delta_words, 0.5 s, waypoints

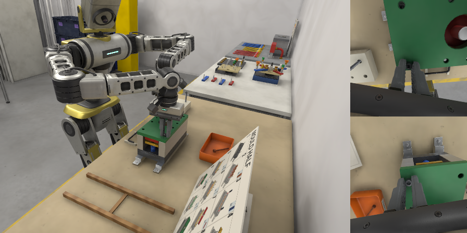R -7 444 693, -1 100 0, -95 0 30, 12. L -19 443 892, 0 100 0, -69 0 -72, 12. Base. Camera 1436, 3 47 88, 100 -6 0

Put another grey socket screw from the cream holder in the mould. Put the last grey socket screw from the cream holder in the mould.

R up 1 cw 25 open 10 L right 0 cw 25 open 10 B500500500
